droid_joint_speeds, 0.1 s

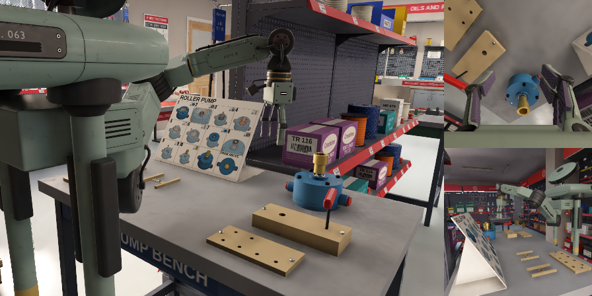R joints -40 118 70 94 -121 -106 -22, 667 -116 209, 0 0 -100, 66 75 0, 84. Torso joints 619. Base. Camera -161 -561 399, 78 58 -24, 61 -79 3

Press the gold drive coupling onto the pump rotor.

[-0.03, -0.02, -0.02, 0.04, 0.00, 0.00, -0.01, 0.29, 0.000, 0.000, 0.000, 0.00]
